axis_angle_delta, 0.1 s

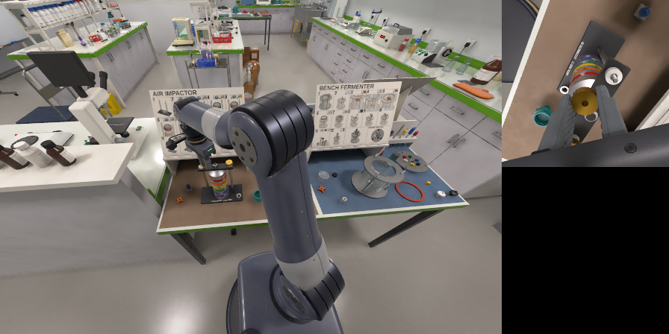R 471 275 269, -1 -1 -100, 72 69 -1, 26. Base. Head -6 49. Camera 19 146 751, 65 -7 -75, -11 -99 0

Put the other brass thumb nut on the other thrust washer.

position: 1.2 2.9 0.1; rotation: 0.09 -0.01 1.00 5.2; gripper: 1.7
base: 0.0 0.0 0.0
